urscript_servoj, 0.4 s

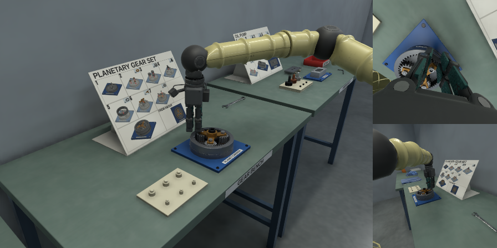R joints 106 34 77 92 103 86 27, 801 -106 82, 0 0 -100, 49 -87 0, 21. Torso joints 538. Base. Camera 292 634 530, 53 -72 -44, -81 -59 0
servoj([1.8455, 0.5943, 1.3497, 1.6105, 1.7933, 1.5041, 0.4702])
rq_move(207)
set_torso([0.538])
set_base([0.000, 0.000, 0.0000])

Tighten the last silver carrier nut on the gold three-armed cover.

servoj([1.8139, 0.6136, 1.4054, 1.6650, 1.7670, 1.5335, -0.3403])
set_base([0.000, 0.000, 0.0003])
